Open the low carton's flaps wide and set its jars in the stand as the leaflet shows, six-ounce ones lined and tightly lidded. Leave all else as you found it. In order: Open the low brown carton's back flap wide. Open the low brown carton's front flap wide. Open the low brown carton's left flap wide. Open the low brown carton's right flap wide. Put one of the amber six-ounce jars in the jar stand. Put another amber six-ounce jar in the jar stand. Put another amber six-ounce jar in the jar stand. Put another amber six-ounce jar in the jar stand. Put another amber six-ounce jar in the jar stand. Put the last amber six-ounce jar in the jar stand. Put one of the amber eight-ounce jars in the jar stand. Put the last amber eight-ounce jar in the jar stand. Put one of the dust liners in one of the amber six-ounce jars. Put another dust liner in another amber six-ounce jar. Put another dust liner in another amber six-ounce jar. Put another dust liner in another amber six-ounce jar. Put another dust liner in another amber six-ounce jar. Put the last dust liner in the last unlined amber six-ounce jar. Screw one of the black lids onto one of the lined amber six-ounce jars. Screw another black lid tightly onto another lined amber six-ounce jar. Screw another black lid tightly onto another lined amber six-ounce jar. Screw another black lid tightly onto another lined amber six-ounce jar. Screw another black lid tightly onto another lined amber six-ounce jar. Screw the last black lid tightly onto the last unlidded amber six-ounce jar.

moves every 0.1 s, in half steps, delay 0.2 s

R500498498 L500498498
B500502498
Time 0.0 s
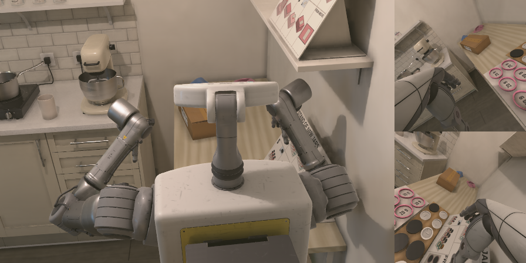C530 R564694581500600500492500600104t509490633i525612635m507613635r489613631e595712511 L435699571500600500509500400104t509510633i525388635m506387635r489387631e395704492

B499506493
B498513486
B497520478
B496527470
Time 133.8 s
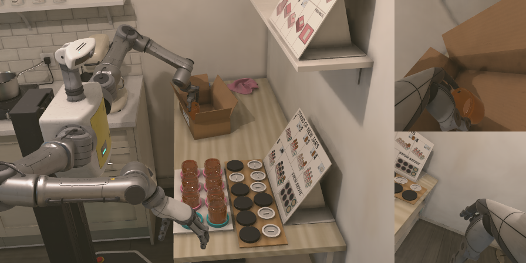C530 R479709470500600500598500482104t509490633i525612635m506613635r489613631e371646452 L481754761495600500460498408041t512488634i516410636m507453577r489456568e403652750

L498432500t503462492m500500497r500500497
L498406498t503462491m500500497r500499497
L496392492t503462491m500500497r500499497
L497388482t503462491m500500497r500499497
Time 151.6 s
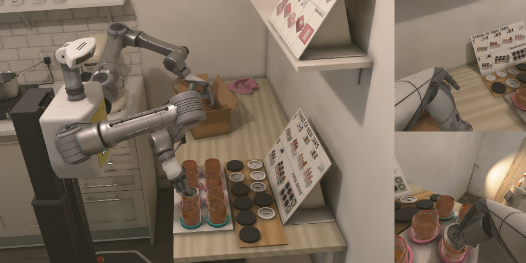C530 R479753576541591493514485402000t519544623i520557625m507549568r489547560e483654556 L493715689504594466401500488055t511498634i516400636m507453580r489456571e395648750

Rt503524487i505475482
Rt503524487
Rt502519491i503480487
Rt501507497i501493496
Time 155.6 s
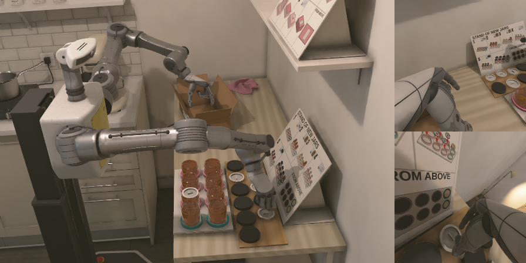C530 R550760558499600500542500409006t517535622i518567624m507547580r489544571e485664530 L493715689504594466401500488055t511498634i516400636m507453580r489456571e394648750

R500524500
R500530500
R498528498
R496528498
R496522498
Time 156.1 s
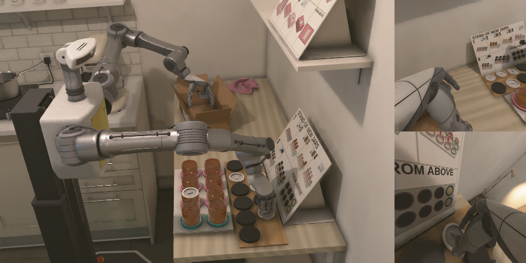C530 R550765558499600500542500409006t517535622i518567624m507547580r489544571e486668532 L493715689504594466401500488055t511498634i516400636m507453580r489456571e394648750

R498514498
hold
hold
Rt500499501
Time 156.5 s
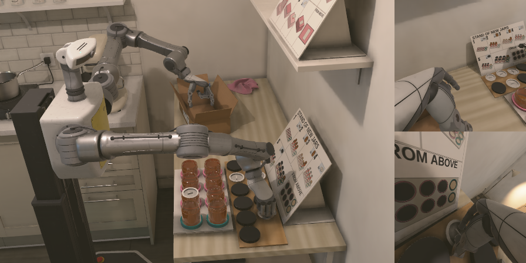C530 R550768558500600500542500409005t517535622i518567624m507547580r489544571e486670532 L493715689504594466401500488055t511498634i516400636m507453580r489456571e394648750

Rt500500501i500498500
Rt501503501i501495500
Rt501504500
Rt501504500i501495500
Rt500504500i500495500
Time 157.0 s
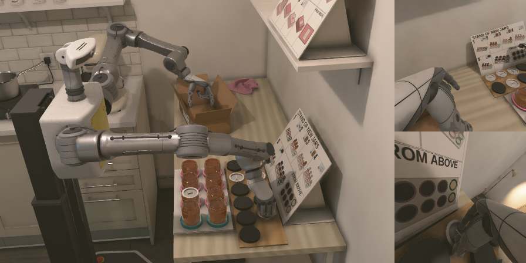C530 R550769558500600500542500409002t517537622i519564624m507546580r489544571e486670532 L493715689504594466401500488055t511498634i516400636m507453580r489456571e394648750

Rt500504501i500495500
Rt500504501i500495500
Rt500504498i501496497
Rt501513493i502487492m500501498r500500497
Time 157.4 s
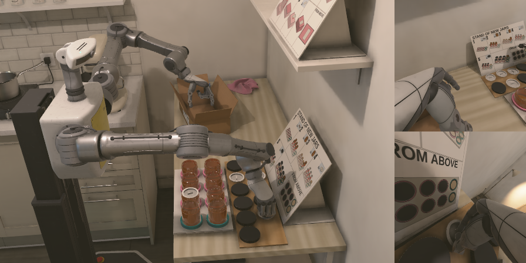C530 R550769558500600500542500409000t518540623i519559624m507546580r489544571e486670532 L493715689504594466401500488055t511498634i516400636m507453580r489456571e394648750

Rt502522488i504480486m500500496
Rt503524488i505479487r500500497
Rt502523489m500500497r500500497
R496498498t502523489m500500497r500500497
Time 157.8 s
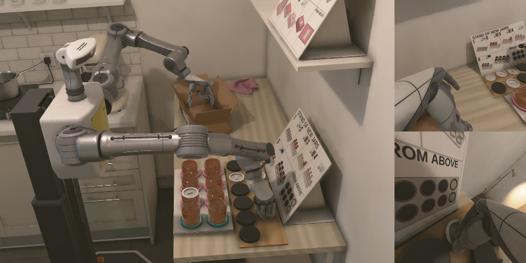C530 R550769558500600500542500409000t518542622i520556622m507547577r489544569e486670532 L493715689504594466401500488055t511498634i516400636m507453580r489456571e394648750

R496486498t502523488m500500497r500500497
R498466498t502523488m500500497r500501497
R498434498500498500500t502524488m500500497r500501497
R494408500t502524488m500500497r500501497
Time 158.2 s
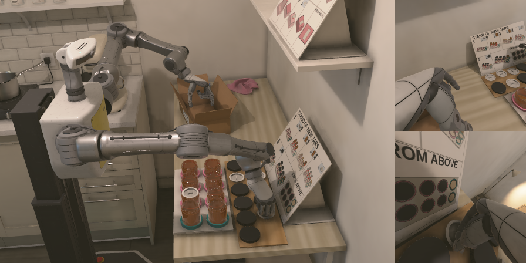C530 R550767558500600500542500409000t518542622i520556623m507547573r489544565e486668532 L493715689504594466401500488055t511498634i516400636m507453580r489456571e394648750

R472402509498496502500t502524487m500500497
R445414520498496504500t503523487m500501498r500501498
R413448533498496506500t503523487m500501498
R392480544496496506500t503523487m500501499r500501499
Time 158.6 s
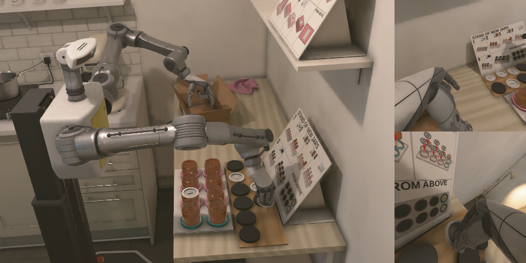C530 R548752559500600499544500410000t518542622i520556623m507547570r489545562e484658529 L493715689504594466401500488055t511498634i516400636m507453580r489456571e394648750

R380498549496494506500t503523487m500501499e495470520
R378500551496494506500t503523487e497474526
R382500547496496506500t502523487e499482530
R390502542496496506500t502523487e501490532
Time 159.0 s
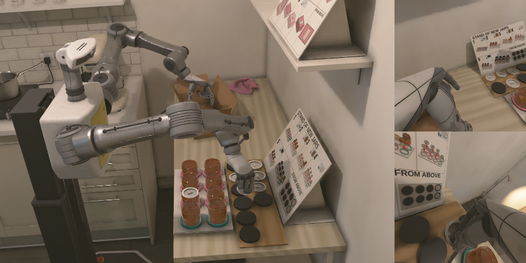C530 R525745568497600497548499412000t518542622i520556623m507549568r489546560e481645530 L493715689504594466401500488055t511498634i516400636m507453580r489456571e394648750

R415508533498498506500t502523487e503500530
R445514522t502523487
R472512509500500504500t502523487
Rt502523487
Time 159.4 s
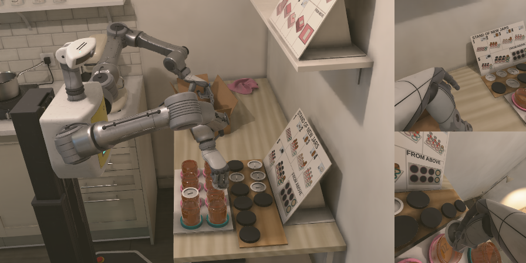C530 R507746575495600495550498413000t518542622i520556623m507549567r489546560e481644534 L493715689504594466401500488055t511498634i516400636m507453580r489456571e394648750

Rt502523487
Rt502523487
R498500498t502523487
R498508496t502524487
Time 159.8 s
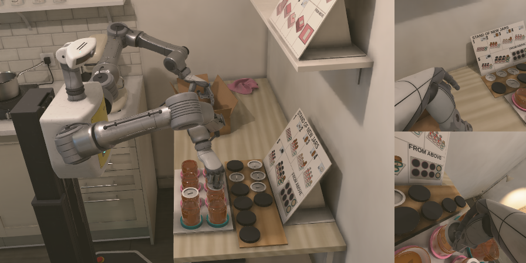C530 R503748577493600495550499413000t518542622i520556623m507549567r489546560e481644536 L493715689504594466401500488055t511498634i516400636m507453580r489456571e394648750

R496516496t502524487
R496518496t502524487
R496518496502500498500t502524487
R498516498t502524487
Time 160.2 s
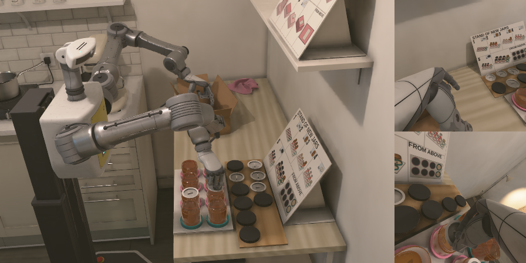C530 R503750577493600495550499413000t518543622i520557623m507549567r489546560e482646536 L493715689504594466401500488055t511498634i516400636m507453580r489456571e394648750

R500512500502500498500t502524486i504481487
R500510498508500488500t502524486
R496512496511500478500t502524486
R494508496509500482500t503523487
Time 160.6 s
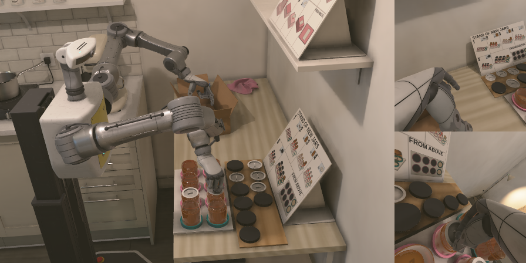C530 R503753577495600496550499413000t518543622i520557623m507549567r489546560e482648536 L493715689504594466401500488055t511498634i516400636m507453580r489456571e394648750

Rt503523487
Rt503523487
Rt503523487
Rt502518491i503485491
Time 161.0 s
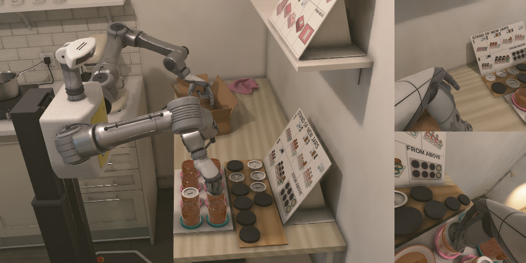C530 R503754577505600502550499413000t518543622i520557623m507549567r489546560e482648535 L493715689504594466401500488055t511498634i516400636m507453580r489456571e394648750

Rt501506497i501495497
Rt500499500i501500500
Ri500501500
Rt500499500i500502500
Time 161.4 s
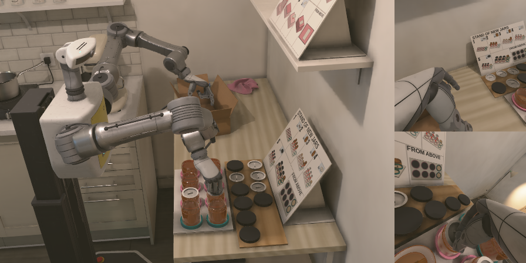C530 R503754577505600502550499413000t518542622i520557623m507549567r489546560e482648535 L493715689504594466401500488055t511498634i516400636m507453580r489456571e394648750

Rt500498500
Rt500496500i500504500
Rt499493500i499508500m500499504r500499503
Rm500498507r500498506
Ri498504501m500498508r500497507
R498494498t500498501i499502501m500500507r500499506
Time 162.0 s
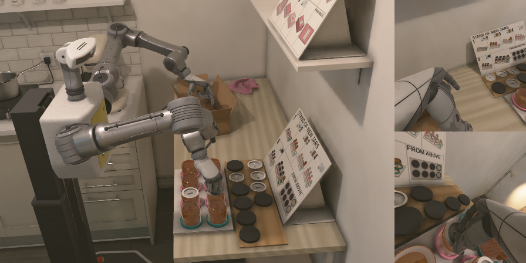C530 R503755577505600502550499413003t517537622i520564623m507548570r489546562e482648535 L493715689504594466401500488055t511498634i516400636m507453580r489456571e394648750

R498478498t500498501i499502501m499500505r500500505
R498460498t500500501r500500503
R502450500m500500502r500500502
R510450506500504502500t500501500i500499500
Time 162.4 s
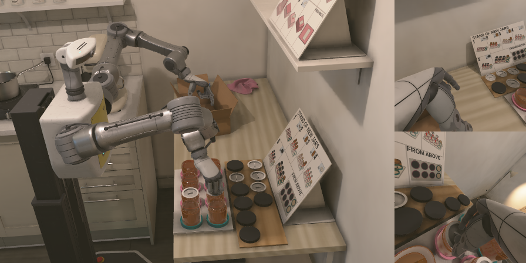C530 R503752577505600502550499413007t517534622i518567624m507547578r489544570e481645534 L493715689504594466401500488055t511498634i516400636m507453580r489456571e394648750

R541466518500508502500
R573486533500510502500
R596502544498510502500
R604512550498512502500
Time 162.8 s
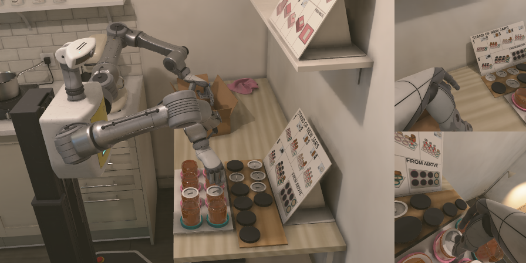C530 R509744579504600502546500411006t517535623i518567624m507547580r489544571e481643536 L493715689504594466401500488055t511498634i516400636m507453580r489456571e394648750

R602532548500512502500
R596548544502512500500
R590558541502510500500
R584558539500510498500
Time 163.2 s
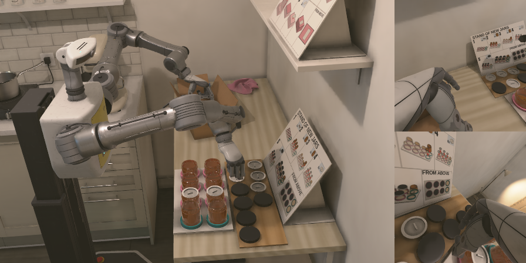C530 R530748590500600500538500408006t517535623i518567624m507547580r489544571e484657550 L493715689504594466401500488055t511498634i516400636m507453580r489456571e394648750

R565548532500508498500
R543534522
R520516509502502496500
hold
